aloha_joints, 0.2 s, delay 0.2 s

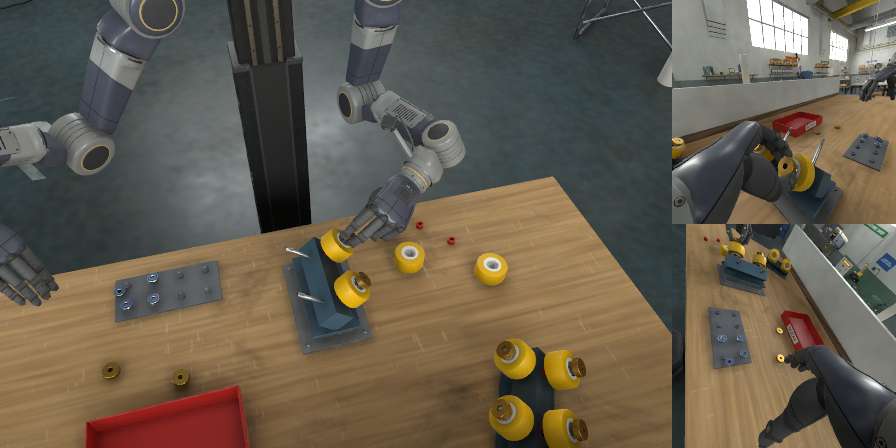R joints 69 44 -19 76 56 -113 -74, 388 -492 153, 0 1 -100, 71 70 0, 96, tips 15 -12 123, 21 106 124, 4 106 125, -13 107 122, -28 104 102. L joints 86 -3 -72 104 64 -79 -34, 423 59 129, 0 -70 -71, -82 40 -40, 21, tips 15 -29 124, 24 -64 125, 6 -66 125, -10 -43 56, -22 -42 51. Torso joints 664. Base. Camera 1010 -122 870, -63 16 -76, 25 97 0
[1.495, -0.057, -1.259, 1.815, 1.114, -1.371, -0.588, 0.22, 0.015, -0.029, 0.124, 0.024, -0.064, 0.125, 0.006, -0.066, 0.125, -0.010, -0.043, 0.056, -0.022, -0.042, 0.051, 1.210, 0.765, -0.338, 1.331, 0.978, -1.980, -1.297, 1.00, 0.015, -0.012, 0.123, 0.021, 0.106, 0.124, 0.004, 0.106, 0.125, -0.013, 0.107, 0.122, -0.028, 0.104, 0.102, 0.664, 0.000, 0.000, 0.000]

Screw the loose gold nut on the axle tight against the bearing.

[1.170, 0.368, -1.231, 1.521, 1.733, -1.317, -1.209, 0.07, 0.014, -0.045, 0.120, 0.023, -0.058, 0.123, 0.006, -0.061, 0.123, -0.011, -0.042, 0.056, -0.021, -0.041, 0.051, 1.210, 0.766, -0.338, 1.328, 0.977, -1.979, -1.299, 1.00, 0.015, -0.012, 0.123, 0.021, 0.106, 0.124, 0.004, 0.106, 0.125, -0.013, 0.107, 0.122, -0.028, 0.104, 0.102, 0.664, 0.000, 0.000, 0.000]
